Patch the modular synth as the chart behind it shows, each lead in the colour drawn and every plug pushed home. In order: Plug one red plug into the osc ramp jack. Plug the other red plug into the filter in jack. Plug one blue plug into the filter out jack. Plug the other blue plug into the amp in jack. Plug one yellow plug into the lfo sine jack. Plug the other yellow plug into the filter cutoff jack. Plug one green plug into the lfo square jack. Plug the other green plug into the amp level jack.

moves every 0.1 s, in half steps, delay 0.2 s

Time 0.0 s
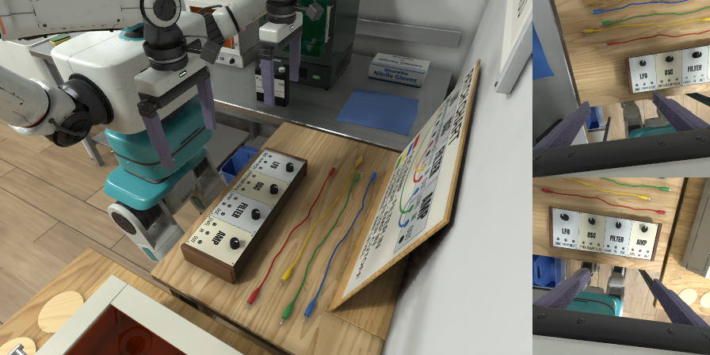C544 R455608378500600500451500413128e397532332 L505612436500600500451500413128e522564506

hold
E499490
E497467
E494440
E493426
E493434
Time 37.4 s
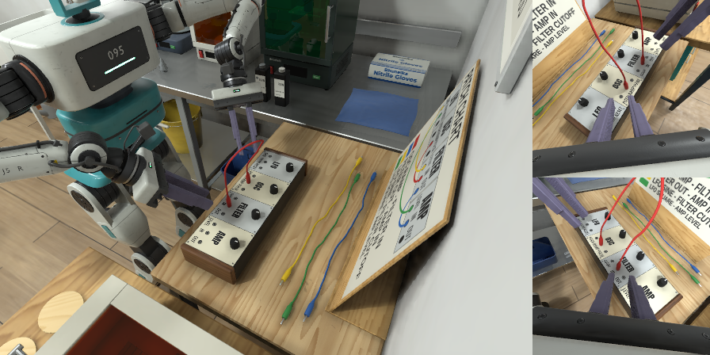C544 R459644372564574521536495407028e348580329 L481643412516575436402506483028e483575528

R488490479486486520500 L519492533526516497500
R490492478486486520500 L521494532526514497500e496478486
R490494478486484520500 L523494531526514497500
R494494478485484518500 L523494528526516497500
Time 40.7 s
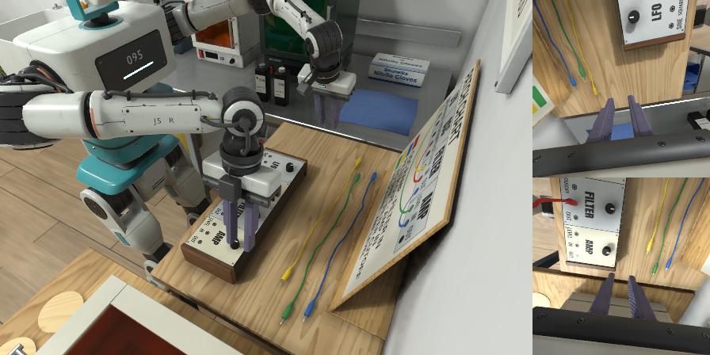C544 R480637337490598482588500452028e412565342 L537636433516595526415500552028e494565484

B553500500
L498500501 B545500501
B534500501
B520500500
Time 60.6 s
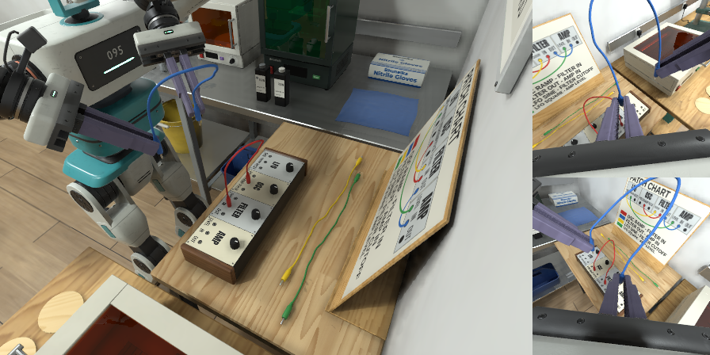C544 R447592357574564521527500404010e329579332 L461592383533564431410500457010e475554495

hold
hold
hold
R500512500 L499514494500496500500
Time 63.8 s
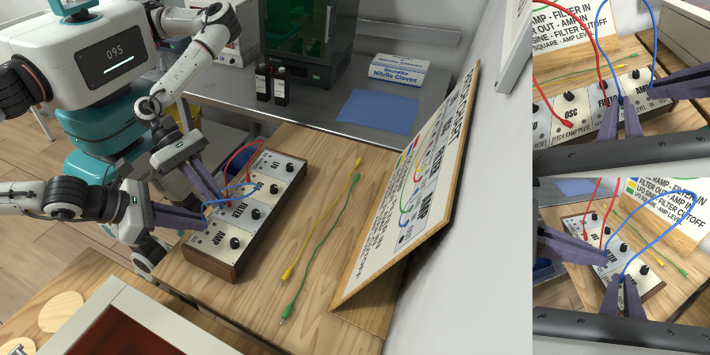C544 R457647358572564527535500406010e336588330 L465648373558564450434501425010e467577463

R502500499
hold
hold
hold
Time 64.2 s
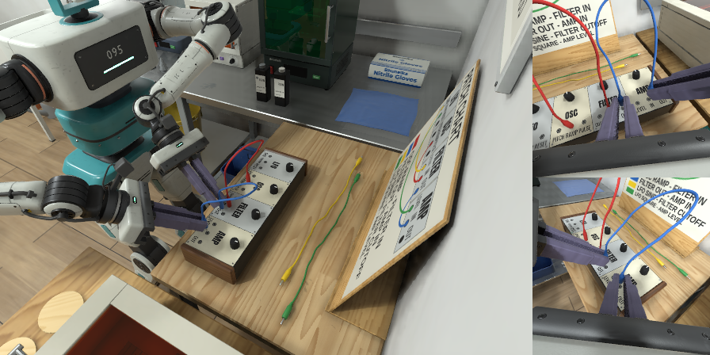C544 R457647358572564527535500406010e336588330 L466648372558564450434501425010e467577463

L500502500
R500502500 L502502499
R500504500 L501504497499498503500
R499506498500498500500 L499506498
R499506498 L498506501
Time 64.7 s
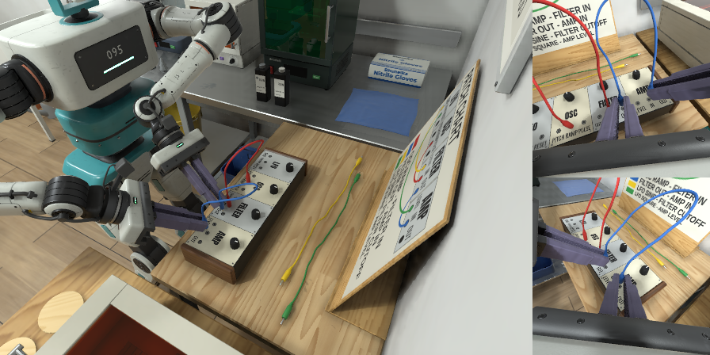C544 R458647358572564527535500406010e336588330 L466648372558564450434501425010e467577463

R500506500 L501506502
R500506500 L500506500
R500508500 L500506500
R500506500
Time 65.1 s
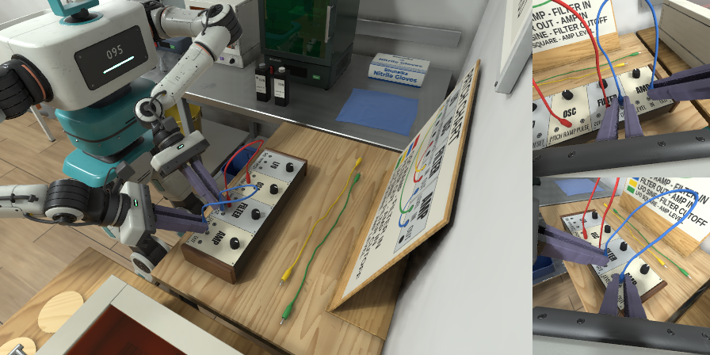C544 R458648358572564527536500407010e337589330 L466649372557565450434500424010e467578463

R500504500 L500504500
R500504500
R502504499 L500504500
hold
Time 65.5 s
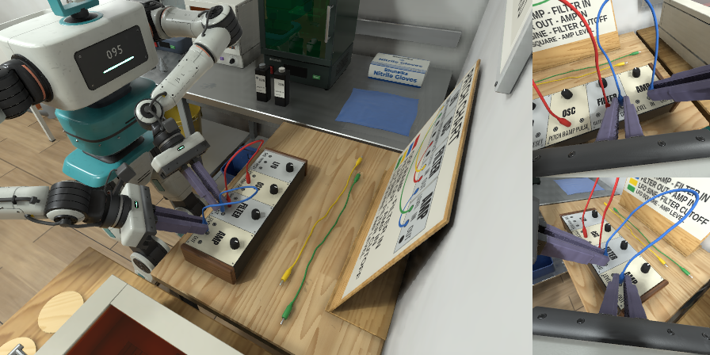C544 R457650358572564528536500407010e337589330 L466650372558565450435500424010e467579463

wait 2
R500504500 L500504500
R500506500 L500506500
R502510499 L500508500
R502512499 L500510500
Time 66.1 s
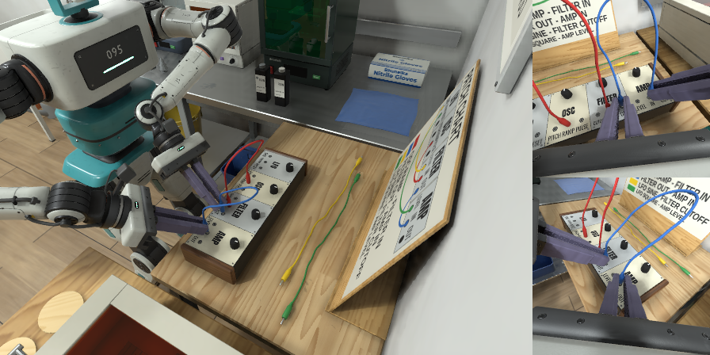C544 R457650358572564528536500407010e337589330 L466651372558564450435500424010e467579463

R502512499 L502512499
R502512499 L502512499
R500514500 L502514499
R500516500 L502516499
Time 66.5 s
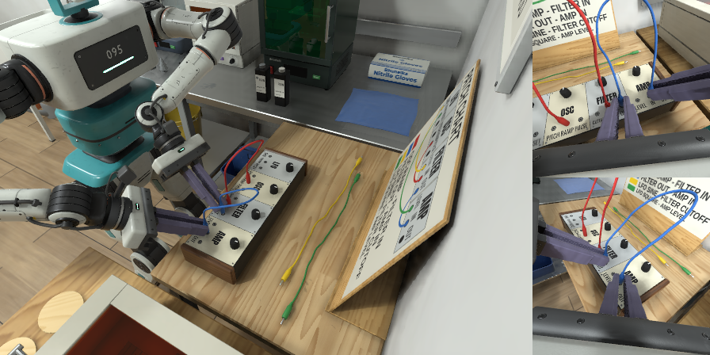C544 R458651358572564528536500407010e337589330 L466652372558564450434500424010e467580463

R500518500 L501516497e495500496
R499520498e506500499 L501518497
R499520498 L501516497
R499518498
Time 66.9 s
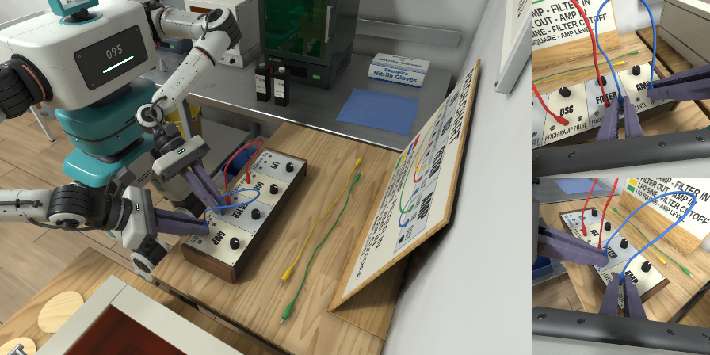C544 R458651358573563527536499407010e337590330 L466653372558564449435500424010e467580462

hold
hold
R499516498
hold
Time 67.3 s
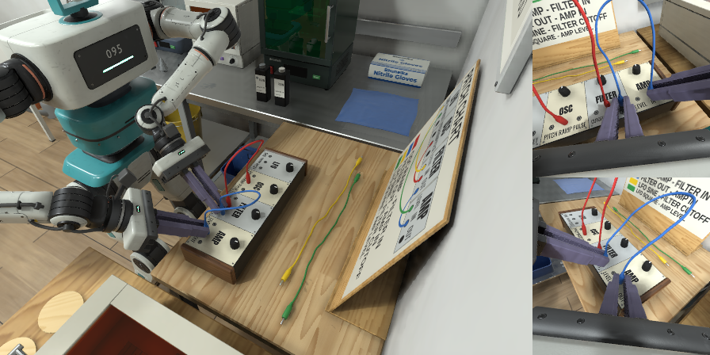C544 R458652358573563527536499407010e337590330 L466653372558564450435500424010e467580462

R499518498
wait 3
R501514497 L502510499
R499512498 L502508499
R499510498 L499506498
R499506498 L499502498
R499504498 L499500498
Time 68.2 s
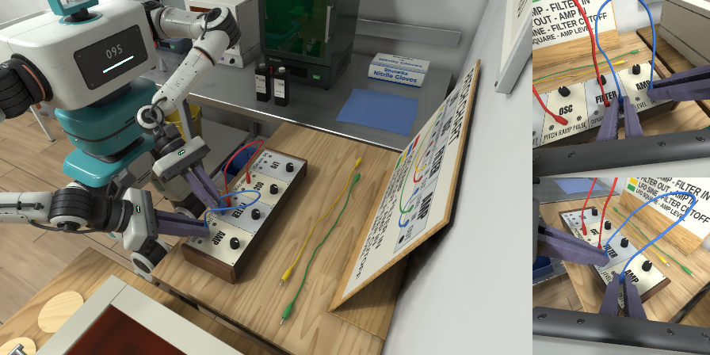C544 R458652358573563528536499407010e337590330 L466653372558564449435500424010e467580462

R499502498 L501498497
R499500498 L501496497
R497498499 L501494497
R497496499
